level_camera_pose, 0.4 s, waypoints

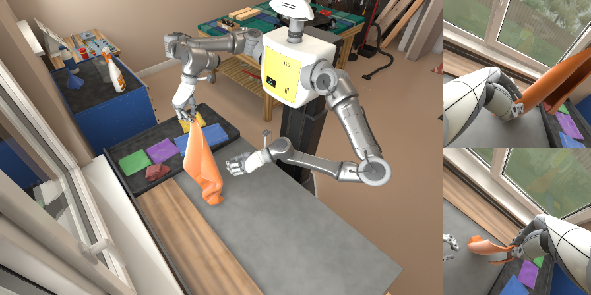R -166 649 808, 16 98 14, -73 21 -65, 0, tips 17 44 135, 26 59 137, 6 57 135, -11 51 132. L -18 856 743, -73 48 48, 56 1 83, 11, tips 17 -40 132, 24 -66 134, 6 -68 134, -11 -70 131. Base. Camera 1061, -5 72 70, 100 7 0
R459662452516598514427521435000t500500500i500500500m500500500r500500500 L496714436427548548556501583011t500500500i500500500m500500500r500500500 B500500500

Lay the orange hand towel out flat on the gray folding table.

R458662452516598514427521435000t503527489i495482492m500493497r500501500 L471721455410527533534500594022t498509502i500496502m500499502
